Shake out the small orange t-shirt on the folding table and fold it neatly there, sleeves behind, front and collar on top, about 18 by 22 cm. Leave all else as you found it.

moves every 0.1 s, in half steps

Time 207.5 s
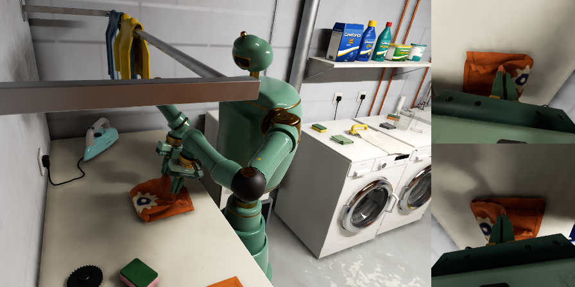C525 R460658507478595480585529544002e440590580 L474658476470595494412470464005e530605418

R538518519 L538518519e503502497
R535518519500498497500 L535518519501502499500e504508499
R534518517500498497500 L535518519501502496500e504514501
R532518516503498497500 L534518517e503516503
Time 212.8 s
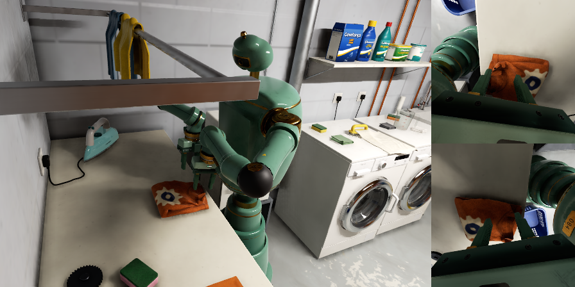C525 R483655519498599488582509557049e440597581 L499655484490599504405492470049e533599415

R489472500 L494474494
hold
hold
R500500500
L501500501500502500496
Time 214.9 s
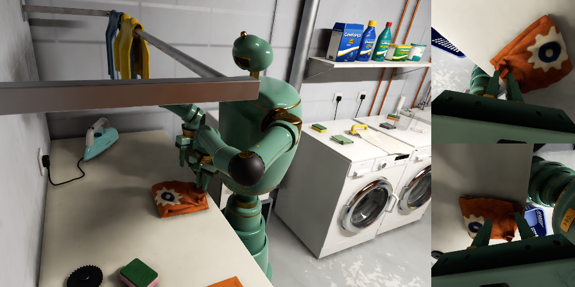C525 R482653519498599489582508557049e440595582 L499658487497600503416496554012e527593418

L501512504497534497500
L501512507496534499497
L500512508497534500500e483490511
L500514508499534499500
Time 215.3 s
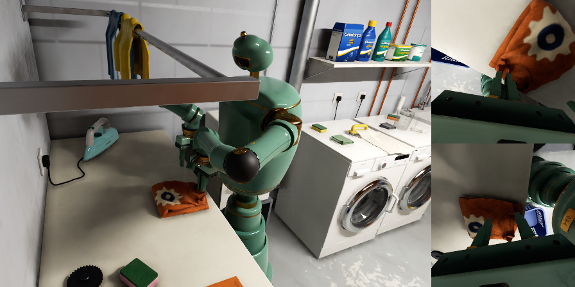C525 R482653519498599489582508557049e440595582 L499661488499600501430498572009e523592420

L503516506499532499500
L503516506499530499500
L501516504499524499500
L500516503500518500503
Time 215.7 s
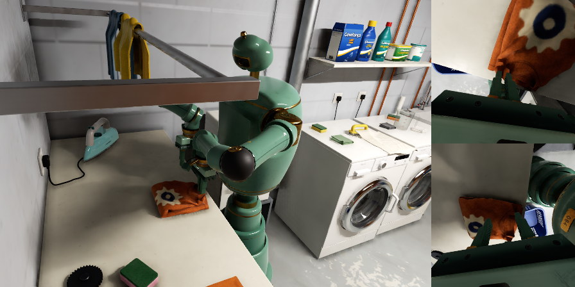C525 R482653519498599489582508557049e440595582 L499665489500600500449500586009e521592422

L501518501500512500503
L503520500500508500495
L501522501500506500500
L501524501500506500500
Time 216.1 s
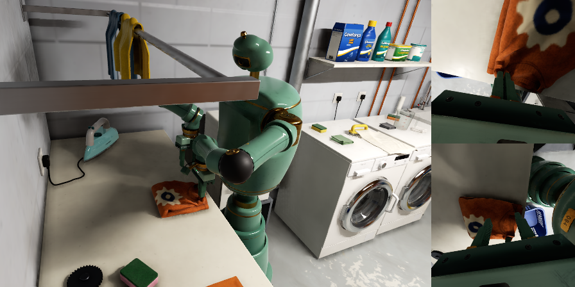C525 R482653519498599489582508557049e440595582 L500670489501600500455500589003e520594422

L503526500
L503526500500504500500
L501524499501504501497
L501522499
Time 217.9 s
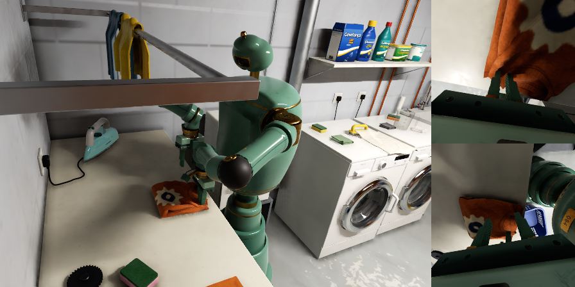C525 R482653519498599489582508557049e440595582 L500677488500600500457500590017e520599423

L501500499
L501500499500500500505
L503500497
hold
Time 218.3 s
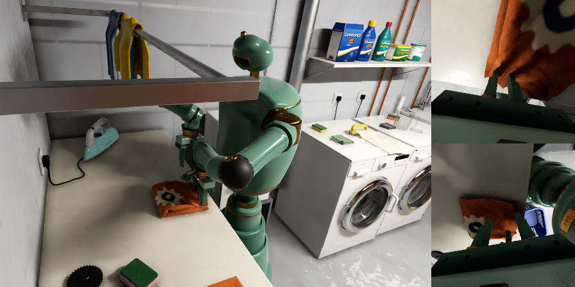C525 R482653519498599489582508557049e440595582 L500677488500600500457500590021e520599423

L501500499
hold
hold
L500496500500502500500
L500490500
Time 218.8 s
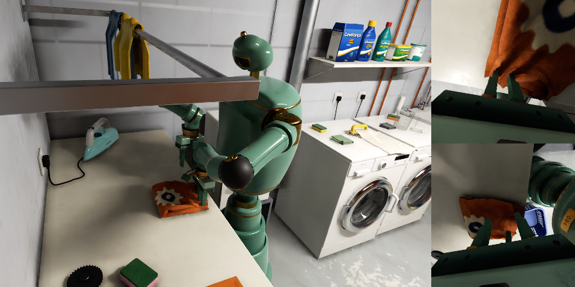C525 R482653519498599489582508557049e440595582 L500677488500600500457500590021e521599422

L501484499
L503480500501500499504
L501478501
L499476501
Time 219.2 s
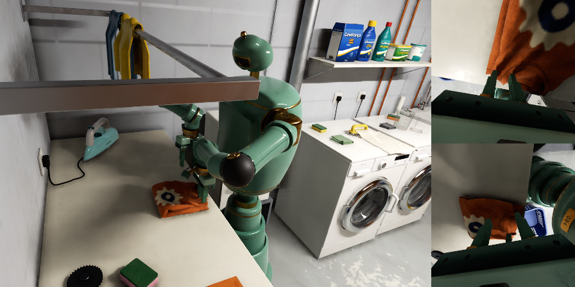C525 R482653519498599489582508557049e440595582 L501672488501600501457500590025e521596422

L500476500
L499474499500500500506
L494472497
L490470496500500500514
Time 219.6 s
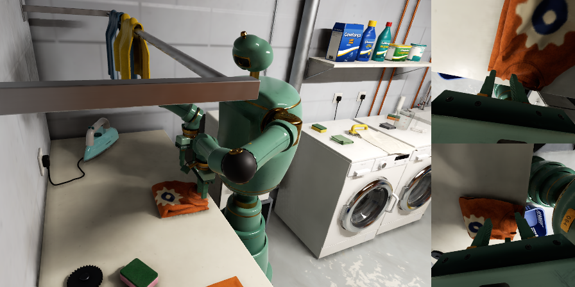C525 R482653519498599489582508557049e440595582 L500666487501600501457499590044e522593421

L484470493
L480468491500500500518e501468499
L475464491e500466500
L472464491500500500522e500474503
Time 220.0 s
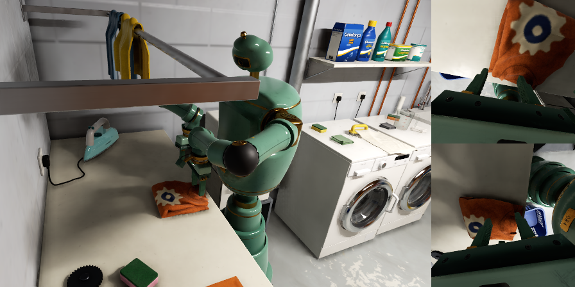C525 R482653519498599489582508557049e440595582 L496660486500600501457499590063e522587421

L469462489e501478501
L468460487500500500524
L466458486
L465458487
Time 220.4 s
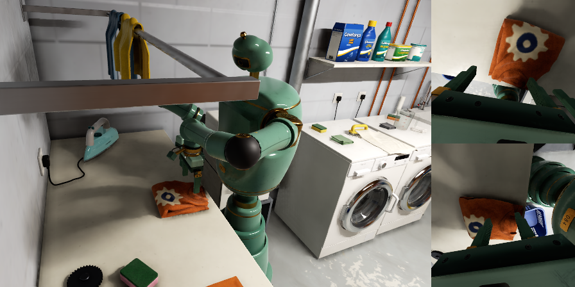C525 R482653519498599489582508557049e440595582 L487650482500600501457499590110e523582421

L479472493
L493490499
hold
hold
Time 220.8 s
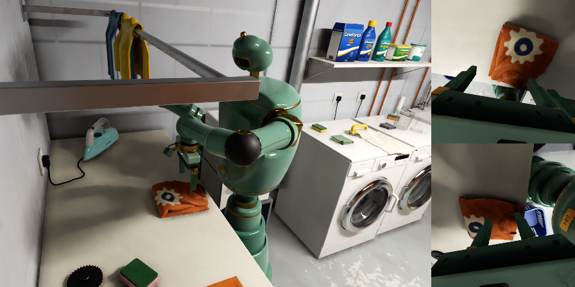C525 R482653519498599489582508557049e440595582 L485648482501600501457499590110e523580421

R489500506500502500505 L506502492499488501500
R479500510501502499508 L511504483497478503500
R474502511503504500500 L511506480499474501500
R474502511503506500504 L509508480500472500497
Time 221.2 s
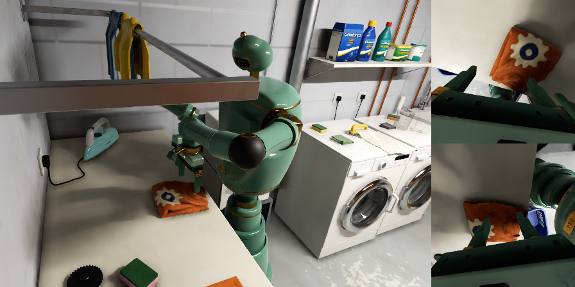C525 R478653521498600490583507555062e439595585 L487649478500600500443500582109e525581419

R476504510501506499500 L509508480500472500507
R475504508501504499503 L510510482500472500500
R476504507503504500500 L509510483500472500500
R479506507503506500500 L509510483500472500497
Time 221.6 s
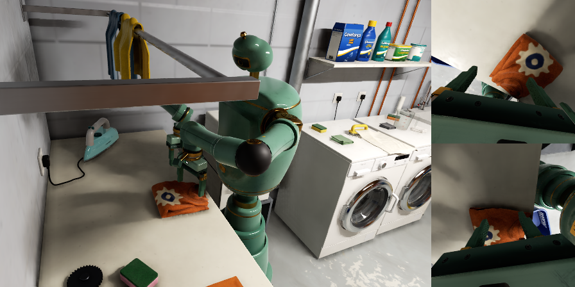C525 R473654523499600492585505552064e439595590 L489651475499600500429500570107e529583417

R479506507503506500500 L509510483500472500507
R479506507503506500504 L509512486500470500500
R480506506503506500500 L509512489499470499500
R482508504501506499500 L506512489500470500496
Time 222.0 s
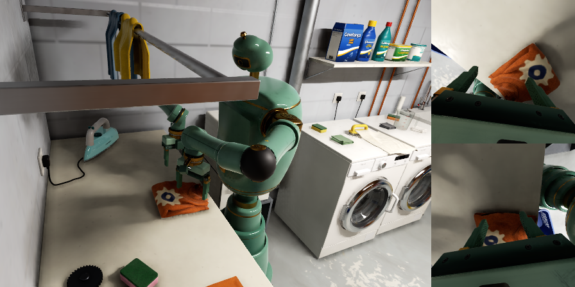C525 R467656524499600494588504548068e438595592 L490654472500600500414500550104e533586415

R482508501501506499500 L506512489500470500500
R482508501503506500503 L506512492500470500496
R483508500503506500500 L504514493499468501500
R483510500503506500500 L504518493499466501496
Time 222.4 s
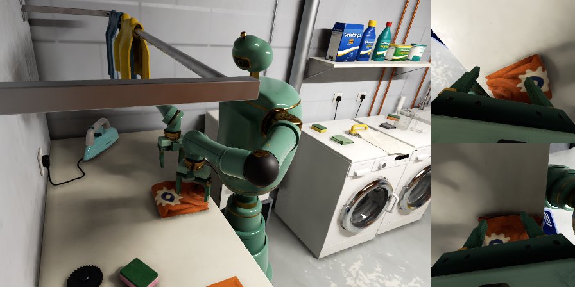C525 R463658524500600496590502544071e439596593 L491657470499600500404499528093e535589414

R483514500503506500500 L504518493500464500500
R484516499501508499500 L504520493500464500496
R484520499501508499500e500504497 L504520493500464500500e507512499
R486522500503506500503 L506522494500464500497
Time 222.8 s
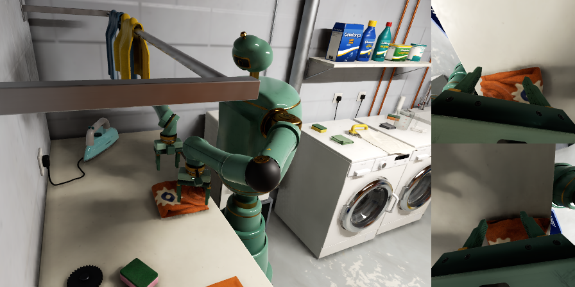C525 R460662524500600497592501540071e439598593 L491661468500600500400500504089e536593413

R487522499503506500500 L504522496500466500500
R490524499501506499500 L503524497500468500500
R492524497501506499500 L501524499500474500500
R494524497 L501526499500480500500
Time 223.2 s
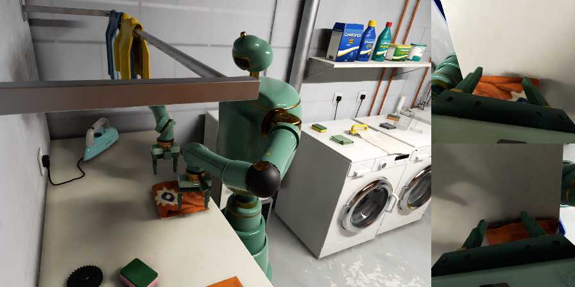C525 R457668523501600499594499535074e439600592 L492667468500600500402500478086e537597413

R497526497500502500500 L501530499500484500500
R497528497 L500532500500486503500
R497530497500502500500 L500532503501488501500
R500532497500502500500 L500532503500490500500
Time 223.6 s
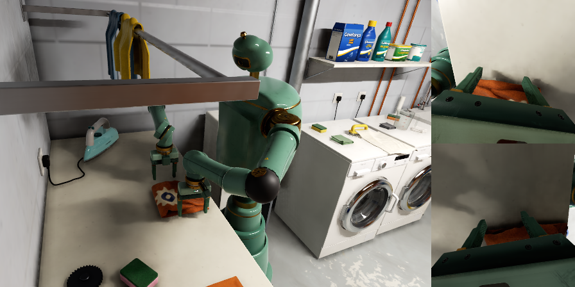C525 R457674522502600500594499534074e440604591 L491675468499600500405499468086e538602413

R500534497499502501500 L500534503500492500500
R499534499 L500532503
R499520499 L500520503500498500500
R500506500
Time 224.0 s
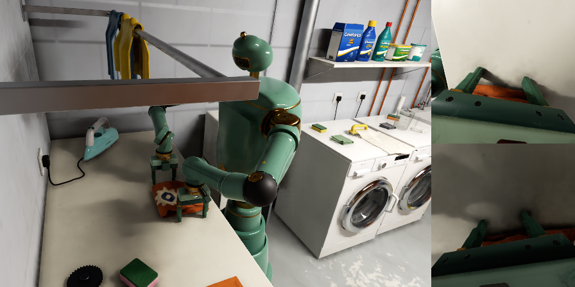C525 R457680522501600499594499533074e440608590 L491680468500600500406500465086e537606414

hold
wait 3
R501498499
hold
hold
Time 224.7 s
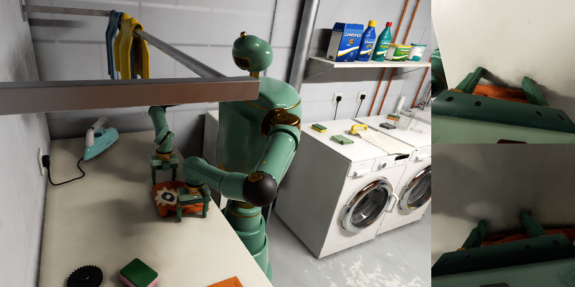C525 R457680522501600499594499533074e440608590 L491680468500600500406499465086e537606414

hold
R504498496 L501496504
R507498490503502500500 L501496510
R506498489 L500496511
R504500490500500500500 L499498510
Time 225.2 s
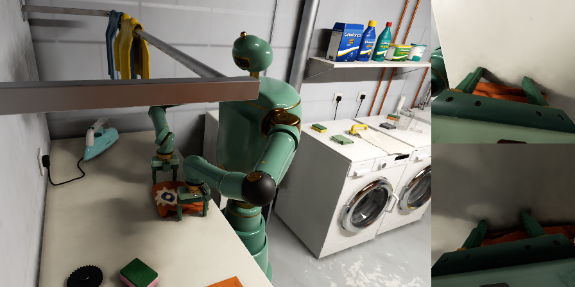C525 R458679520501600500595499533074e441608588 L491680470500600500406499465086e536606415

R504500490 L497500508
R506500492 L497500508
R504500493 L497500508
R503498494 L497500508
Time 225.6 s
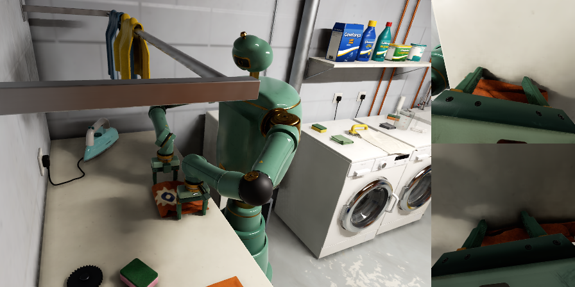C525 R458680518501600500594499533074e441609586 L491680471500600500406499465086e534606416

R504498496 L499500510
L499500510
R503500497 L497498508500500500497
L497498508
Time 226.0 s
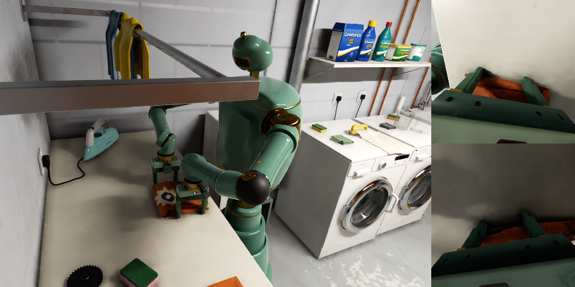C525 R459680518501600500594499533074e441609585 L490680473500600500406500465086e532607417

R501498499 L499498510
R501498499 L499500510
L497500508
R501500499 L497500508
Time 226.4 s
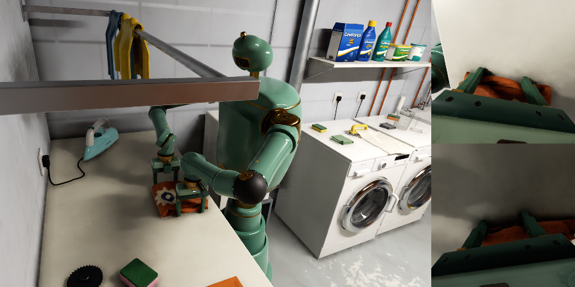C525 R459679517501600500594499533074e441609585 L489680475500600500406500465083e531607418

L499498507500500500505
R500498500 L500498503
R500498500
L500500500500500500497
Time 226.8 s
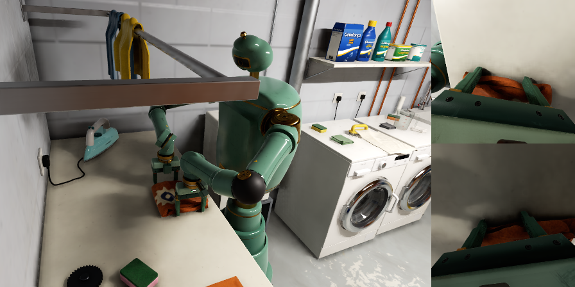C525 R459679517501600500594499533074e441609584 L489680476500600500406500465088e530607418

hold
hold
hold
R497500497 L497498500501498501500e499492499
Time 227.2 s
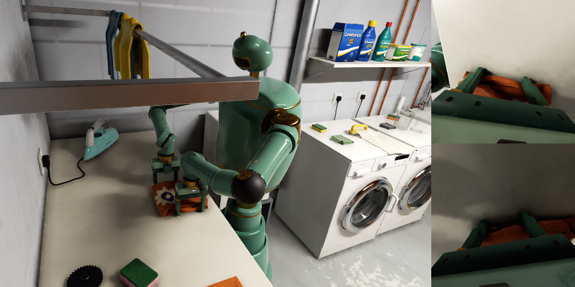C525 R459679517501600500594499533074e441609584 L489680476500600500406500465085e530607418

R493502496499498499500 L494498500e497492500
R493500496 L494498500e499498501
R493500496 L496500499
R494500494 L494500497
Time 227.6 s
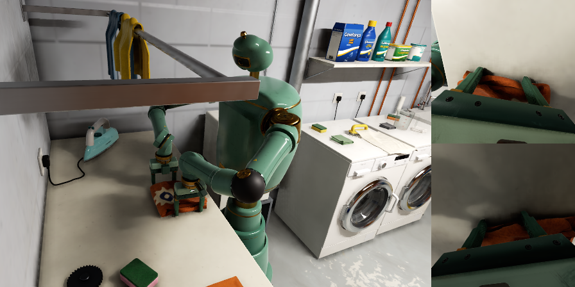C525 R457680516502600499594499534074e441609584 L487680476499600500406499465085e529607418

R493500496499498501500 L494500497500498500500
R492498494 L494498497
R492498497 L494498497
R493498496 L494500497500498500500
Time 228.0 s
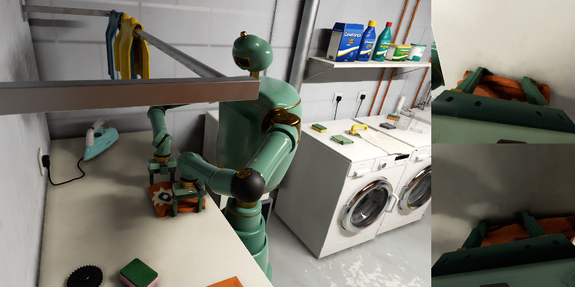C525 R456680515501600499594499535074e441609584 L486680475499600500407500464085e529606418

R492500497 L494500497
R490500496501498501500 L494500497
R492498497 L496500499
R493498496500498500500 L496498499500498500500
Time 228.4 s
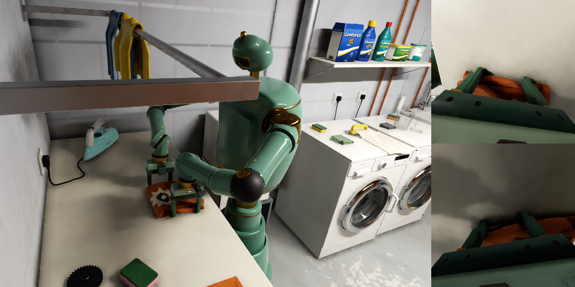C525 R454680514501600499594499535074e441608583 L485680474499600500407500463085e529607419

R492500494 L493498499
R492500494 L493498499
R493498496 L496498499
R496498499 L499498499
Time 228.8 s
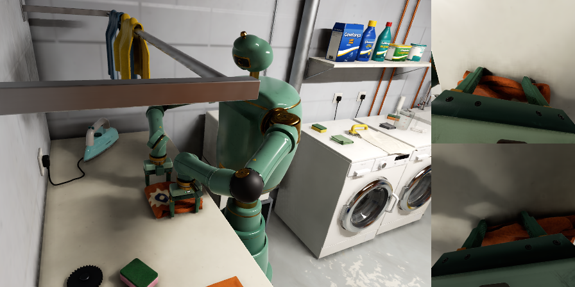C525 R452680512501600499593499536074e442608582 L483680474500600500407500462085e528606419

hold
L500500500
hold
L501500499
R499498507500498500500 L504498493
R497498514 L509498486
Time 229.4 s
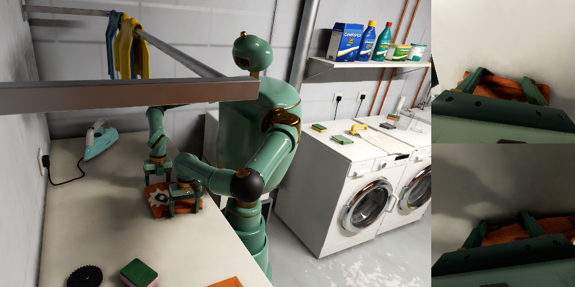C525 R451680513501600499593499536074e441608582 L484680473500600500407500462085e529606418

R496498516 L510498482
R497496514 L509498483
R496496513 L507498484
R494496514501500499505 L507496484500498500505
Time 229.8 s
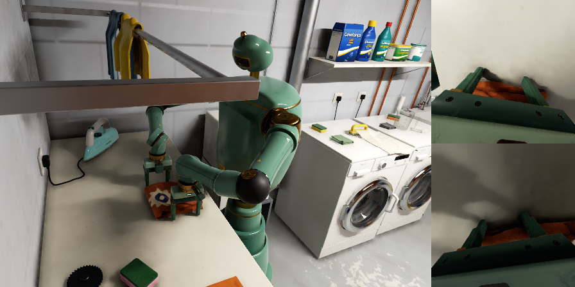C525 R451679516501600499593499537074e441607586 L485679470499600500407500462085e533606416

R494492514 L509492486
R497486514 L507486487500500500503
R500478514 L506478489
R500470514500498500506 L506470489500500500504
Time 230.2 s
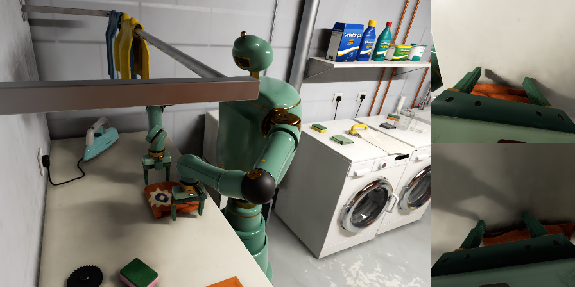C525 R450676519502600500593499537079e440605589 L487676466499600501408500462091e536604415

R503464511 L506466492
R506464509500498500504 L504464496499500499503
R508464506500498500500 L503464500499500499500
R510466504500498500503 L501462501500500500503
